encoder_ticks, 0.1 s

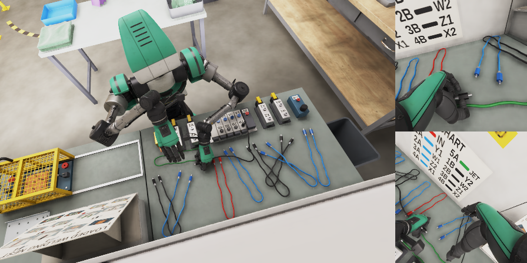R joints 121 25 -60 93 -111 110 -122, 548 -58 290, 0 0 -100, 100 0 0, 96, tips 15 -12 123, 21 106 124, 4 106 125, -13 107 122, -28 104 102. L joints 79 39 -66 112 45 -70 78, 570 6 1, 0 -41 -91, -100 -1 0, 12, tips 18 -27 106, 17 -65 108, 6 -44 74, -10 -40 66, -21 -39 60. Torso joints 127. Base. Camera 883 -40 992, -45 11 -89, 41 91 -9
3423,2337,1369,3102,787,3297,660,96,15,-12,123,21,106,124,4,106,125,-13,107,122,-28,104,102,2949,2489,1298,3328,2559,1254,2934,12,18,-27,106,17,-65,108,6,-44,74,-10,-40,66,-21,-39,60,127,0,0,2048

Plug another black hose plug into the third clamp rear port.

3423,2337,1369,3100,787,3296,659,96,15,-12,123,21,106,124,4,106,125,-13,107,122,-28,104,102,2948,2489,1297,3326,2557,1256,2933,7,18,-30,106,18,-60,108,7,-44,74,-10,-40,67,-22,-39,60,127,0,0,2048
